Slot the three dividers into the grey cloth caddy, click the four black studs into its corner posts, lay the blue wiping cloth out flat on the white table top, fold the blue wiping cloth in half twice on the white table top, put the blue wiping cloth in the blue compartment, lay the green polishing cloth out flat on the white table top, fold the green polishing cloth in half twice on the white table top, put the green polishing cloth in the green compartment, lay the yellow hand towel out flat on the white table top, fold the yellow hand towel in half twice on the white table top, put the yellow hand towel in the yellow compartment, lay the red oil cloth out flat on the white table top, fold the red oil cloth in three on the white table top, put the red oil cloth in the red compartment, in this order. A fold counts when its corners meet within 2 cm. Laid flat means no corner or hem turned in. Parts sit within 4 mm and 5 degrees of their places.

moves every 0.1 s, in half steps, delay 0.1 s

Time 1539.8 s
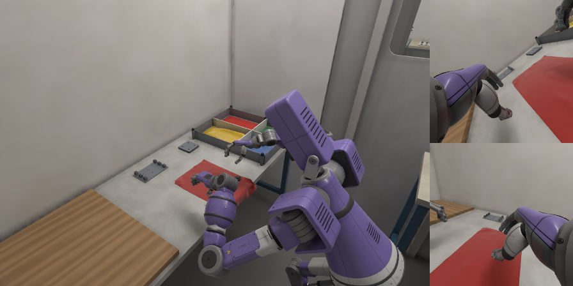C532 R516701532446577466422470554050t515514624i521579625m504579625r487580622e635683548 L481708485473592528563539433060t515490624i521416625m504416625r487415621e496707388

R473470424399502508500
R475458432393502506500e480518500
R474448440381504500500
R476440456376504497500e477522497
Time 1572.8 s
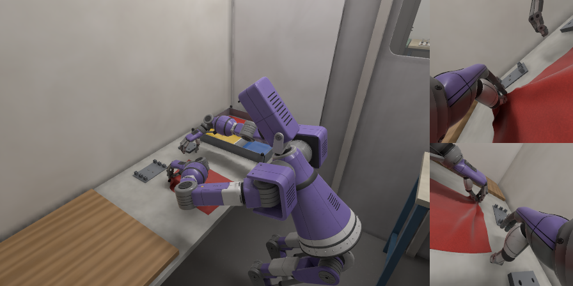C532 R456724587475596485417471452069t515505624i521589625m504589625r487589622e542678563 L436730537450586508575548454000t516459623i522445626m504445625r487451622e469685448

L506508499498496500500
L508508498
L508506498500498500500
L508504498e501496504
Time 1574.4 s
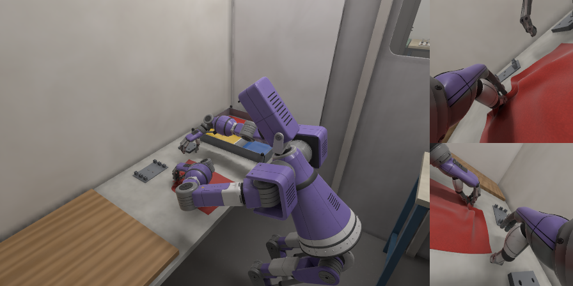C532 R456724587475596485417471452069t515505624i521589625m504589625r487589622e542678563 L444734536455589508578544455000t516459623i522445626m504445625r487451622e469687448

hold
hold
L502502500502500500500
L504504499502500498500
L505504497503502495500
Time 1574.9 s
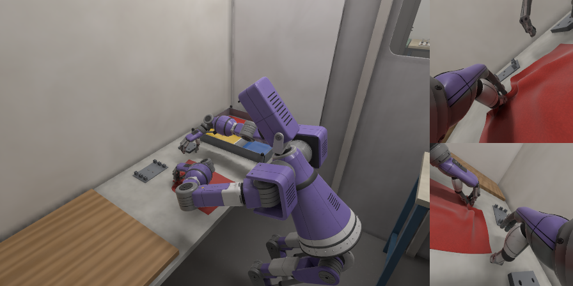C532 R456724587475596485417471452069t515505624i521589625m504589625r487589622e542678563 L445735536455589509578544455000t516459623i522445626m504445625r487451622e469687448

L505504497503502495500
L505504497503502493500
L508502498505504493500
L508502498505504495500
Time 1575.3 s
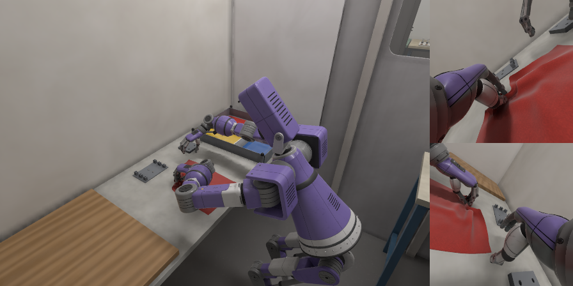C532 R456724587475596485417471452069t515505624i521589625m504589625r487589622e542678563 L446736536459591511579541455000t516459623i522445626m504445625r487451622e469688446

L505504497503502495500
L506504499503502495500
L504504499
hold
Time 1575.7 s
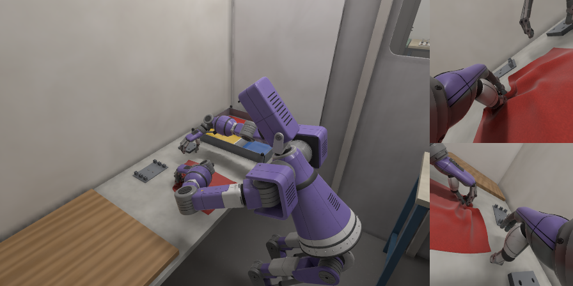C532 R456724587475596485417471452069t515505624i521589625m504589625r487589622e542678563 L447736535463592515580540454000t516459623i522445626m504445625r487451622e469688444

L502502500500500498500
hold
hold
L496498499500502500500
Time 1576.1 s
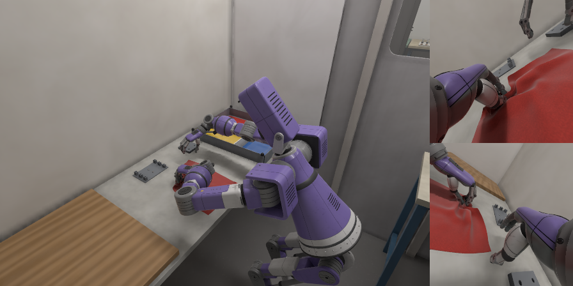C532 R456724587475596485417471452069t515505624i521589625m504589625r487589622e542678563 L448736535464592515580539454000t516459623i522445626m504445625r487451622e469689443

L493496497500504500500
L489494496502506500500e495486485
L485492495504508499500
L483492496503510497500
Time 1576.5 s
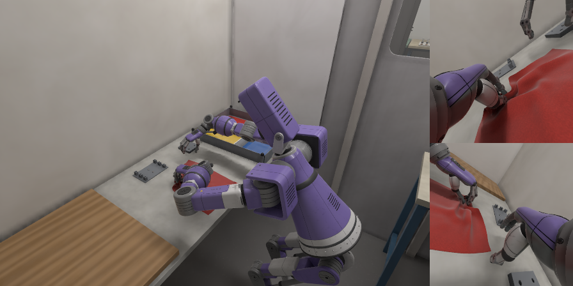C532 R456724587475596485417471452069t515505624i521589625m504589625r487589622e542678563 L446736535465592517578539452000t516459623i522445626m504445625r487451622e468687442

L483492498502510498500
L483490498502508500500
L485488497502508500500
L485490497502510500500
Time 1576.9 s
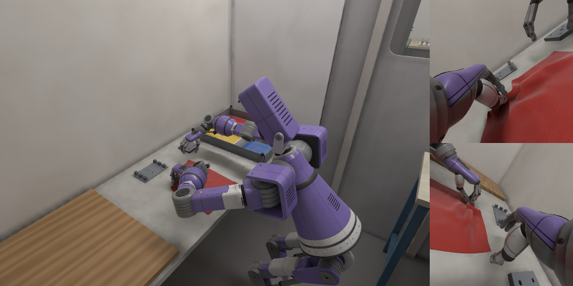C532 R456724587475596485417471452069t515505624i521589625m504589625r487589622e542678563 L443734534467592521575539447000t516459623i522445626m504445625r487451622e467685437

L485492497502510498500
L487494497502506498500
L491494498502504500500
L496498499
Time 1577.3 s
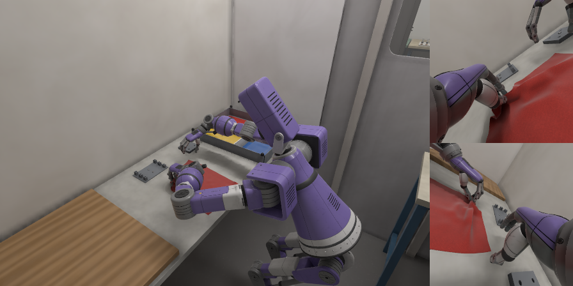C532 R456724587475596485417471452069t515505624i521589625m504589625r487589622e542678563 L440732534469592524573539443000t516459623i522445626m504445625r487451622e467684434

hold
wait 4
L500502500
hold
hold
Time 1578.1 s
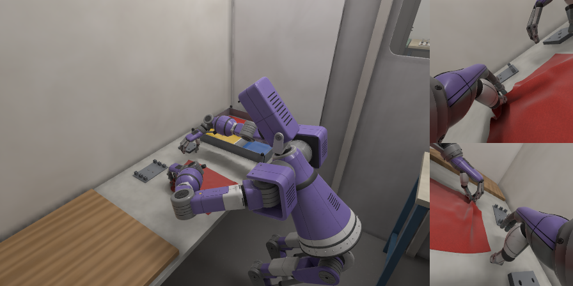C532 R456724587475596485417471452069t515505624i521589625m504589625r487589622e542678563 L439732534469592524572539443000t516459623i522445626m504445625r487451622e467684433

hold
Lt501485494i498511496r500499500
Lt500493498i498506498m500503499r500496500
Lt499502500i499500499m500499499r500492500
L500498500t499504501i500498500m500498500r500492500
Lt499505501i500498500m501497500
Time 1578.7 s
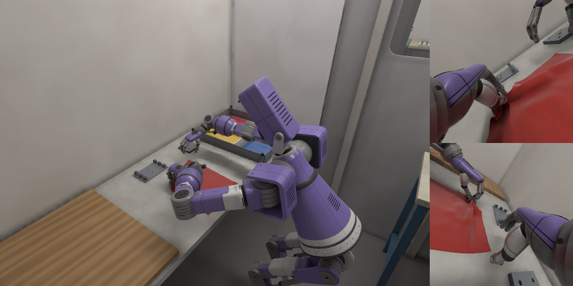C532 R456724587475596485417471452069t515505624i521589625m504589625r487589622e542678563 L439732534469592524572539443001t516460624i521445625m504445625r487446622e467684433

hold
Lt500504500i500496500m500496500r500496500
Li500497500
L502500500
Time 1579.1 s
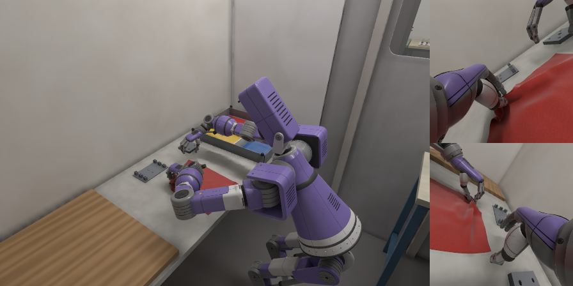C532 R456724587475596485417471452069t515505624i521589625m504589625r487589622e542678563 L439732534469592524572539443009t515465624i521441625m504441625r487441622e467683433

hold
L500500498t500504500i500497500m500497500r500497500
hold
hold
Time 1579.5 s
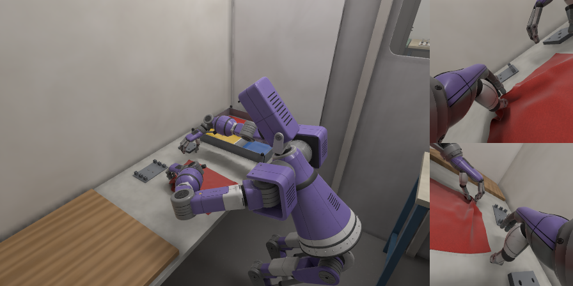C532 R456724587475596485417471452069t515505624i521589625m504589625r487589622e542678563 L439732534469592524572539443014t515468624i521439625m504438625r487438622e467683433

Lt500501500
hold
hold
L500498500
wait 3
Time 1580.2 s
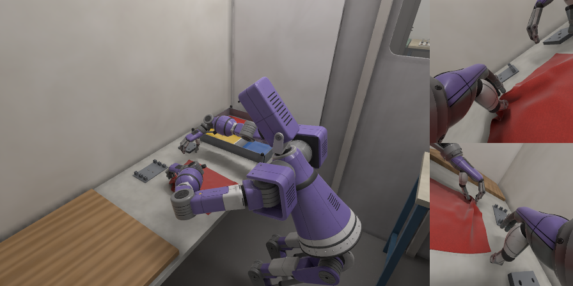C532 R456724587475596485417471452069t515505624i521589625m504589625r487589622e542678563 L440731534469592524572539443018t515470624i521437626m504437625r487436622e467683433

L500494500500502500500i500499500r500499500
L498486498500504500500t500501500i500498500m500499500r500498500
L495478497500506500500
L495474497500508500500t500502500i500498500m500498500
L492474492502512500500i500499500
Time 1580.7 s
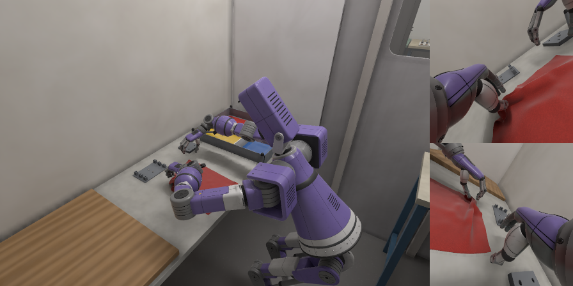C532 R456724587475596485417471452069t515505624i521589625m504589625r487589622e542678563 L439729533470592525571539441020t515470624i521436626m504436625r487435622e467682432

L489476486502516500500r500499500
L483482481502524502500e501478459
L481488478505530503500t500501500i500499500m500499500
L479492472505530503500
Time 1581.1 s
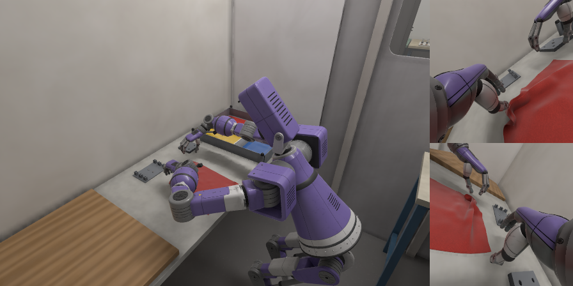C532 R456724587475596485417471452069t515505624i521589625m504589625r487589622e542678563 L437724531473592529562540433022t515472624i521435626m504435625r487434622e467678425

L479492472504530501500
L479492472504530501500
L479492472505530503500r500499500
L482494475504528501500
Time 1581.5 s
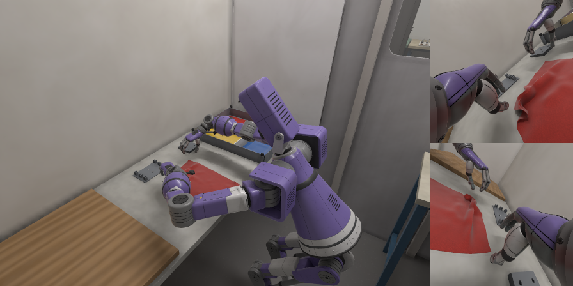C532 R456724587475596485417471452069t515505624i521589625m504589625r487589622e542678563 L433722525479590538545544422024t515472624i521434626m504434625r487434622e468674416

L483494479504528501500
L481494480505526503500
L476498475507526503500
L480504476506528501500e500458537
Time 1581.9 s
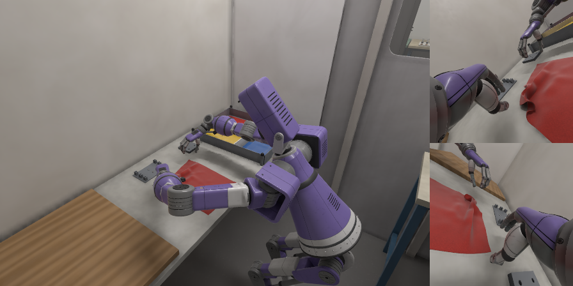C532 R456724587475596485417471452069t515505624i521589625m504589625r487589622e542677563 L429720521485588545526548416024t515473624i521434626m504434625r487433622e468659417

L488510482504530499500e496494530
L491514486504532499500
L491516486506532499500e492530526
L491516488506530499500
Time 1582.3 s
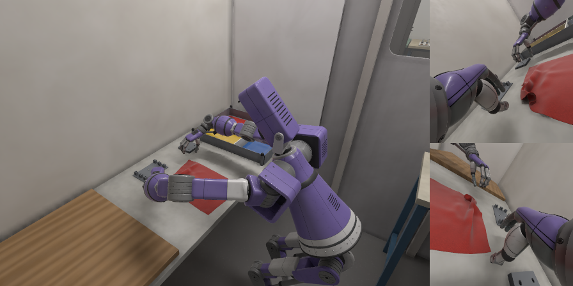C532 R456724587475596485417471452069t515505624i521589625m504589625r487589622e542678563 L426722516496586551507552415024t515473624i521434626m504434625r487433622e467655424

L491516488506530499500e492548526
Re500498500 L492514490506526501500
L494514491504520501500
L497508495502514500500e500530516
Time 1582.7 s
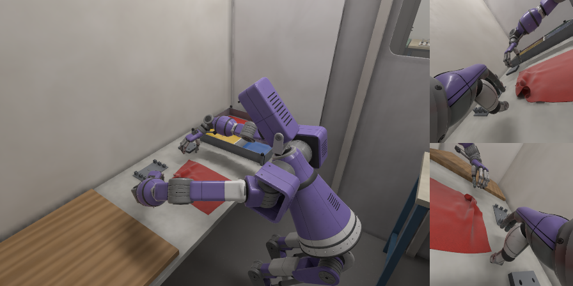C532 R456724587475596485417471452069t515505624i521589625m504589625r487589622e543679564 L424725514508583555488555418024t515473624i521434626m504434625r487433622e466664430

R500502500
hold
hold
hold
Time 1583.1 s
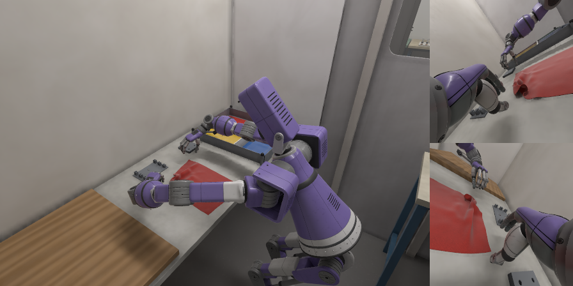C532 R456724587475596485417471452069t515505624i521589625m504589625r487589622e542678563 L424726513511583555483556419024t515473624i521434626m504434625r487433622e466668432

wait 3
Re497494497
hold
hold
L502500500
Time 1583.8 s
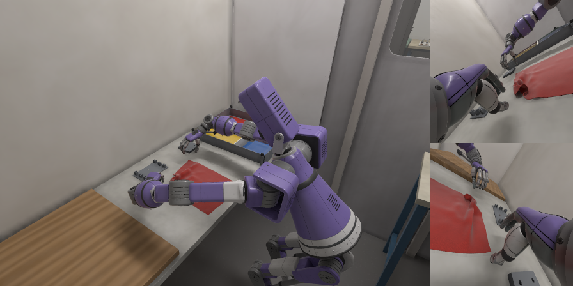C532 R456724587475596485417471452069t515505624i521589625m504589625r487589622e542677563 L424726513511583555483556419024t515473624i521434626m504434625r487433622e466668432

Re505506505
R502500500
B501501500
hold
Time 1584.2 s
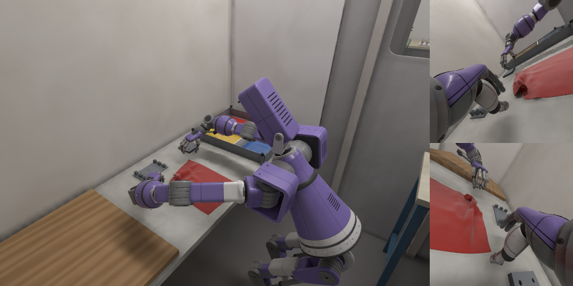C532 R456724587475596485417471452069t515505624i521589625m504589625r487589622e543679564 L424726513511583555483556419024t515473624i521434626m504434625r487433622e466668432

L500500500
L502500500
hold
R502500500 B501500500
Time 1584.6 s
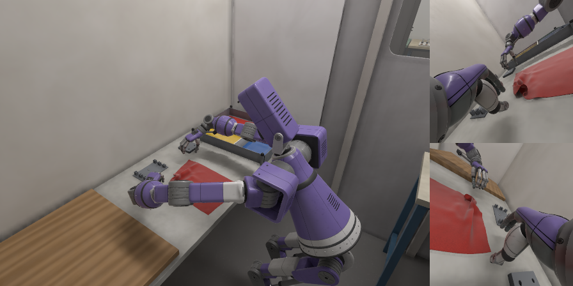C532 R456724587475596485417471452069t515505624i521589625m504589625r487589622e544680565 L424726513511583555483556419024t515473624i521434626m504434625r487433622e465668431

hold
hold
hold
hold
